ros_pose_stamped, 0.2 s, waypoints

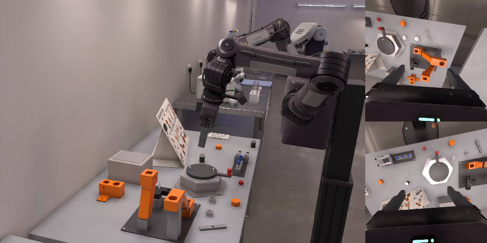R 441 41 1165, 0 0 -100, 0 100 0, 110. L 338 481 1171, 17 -12 -98, -14 98 -14, 110. Base. Camera 43 1473 1525, 34 -90 -29, -93 -36 4
right_pose: {position: {x: 0.4414, y: 0.0407, z: 1.1648}, orientation: {x: 0.000, y: -1.000, z: 0.001, w: 0.001}}
right_gripper: {position: 0.1100}
left_pose: {position: {x: 0.3379, y: 0.4809, z: 1.1714}, orientation: {x: -0.077, y: 0.991, z: -0.067, w: 0.083}}
left_gripper: {position: 0.1100}
base: {forward: 0.0000, left: 0.0000, turn_left: 0.000}

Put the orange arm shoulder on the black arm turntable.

right_pose: {position: {x: 0.4415, y: 0.0403, z: 1.1647}, orientation: {x: 0.000, y: -1.000, z: 0.001, w: 0.001}}
left_pose: {position: {x: 0.3439, y: 0.4942, z: 1.1592}, orientation: {x: -0.108, y: 0.982, z: -0.099, w: 0.115}}
base: {forward: -0.0001, left: -0.0001, turn_left: 0.000}
